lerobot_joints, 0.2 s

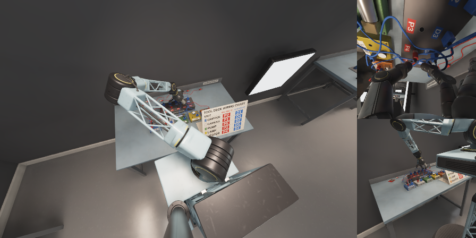R joints -36 74 -54 105 55 26 -45, 701 -179 976, 5 -50 -87, 100 9 0, 20, tips 0 -22 176, 30 124 157, 0 20 178, -30 125 157. Torso joints 748. Camera 4 176 1885, 49 -21 -85, -40 -92 0
{"j1.pos": -35.9, "j2.pos": 74.3, "j3.pos": -53.7, "j4.pos": 105.2, "j5.pos": 55.2, "j6.pos": 26.2, "j7.pos": -44.9, "grip.pos": 13, "thumb_x.pos": 0.0, "thumb_y.pos": -22.4, "thumb_z.pos": 175.8, "index_x.pos": 30.3, "index_y.pos": 124.2, "index_z.pos": 156.9, "middle_x.pos": 0.0, "middle_y.pos": 20.5, "middle_z.pos": 178.3, "ring_x.pos": -30.3, "ring_y.pos": 124.8, "ring_z.pos": 156.7, "t1.pos": 747.8}

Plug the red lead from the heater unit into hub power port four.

{"j1.pos": -35.8, "j2.pos": 74.4, "j3.pos": -53.4, "j4.pos": 105.3, "j5.pos": 55.3, "j6.pos": 25.9, "j7.pos": -45.0, "grip.pos": 7, "thumb_x.pos": 0.0, "thumb_y.pos": -17.9, "thumb_z.pos": 175.8, "index_x.pos": 30.3, "index_y.pos": 125.1, "index_z.pos": 156.8, "middle_x.pos": 0.0, "middle_y.pos": 15.5, "middle_z.pos": 178.3, "ring_x.pos": -30.3, "ring_y.pos": 124.6, "ring_z.pos": 156.0, "t1.pos": 747.8}
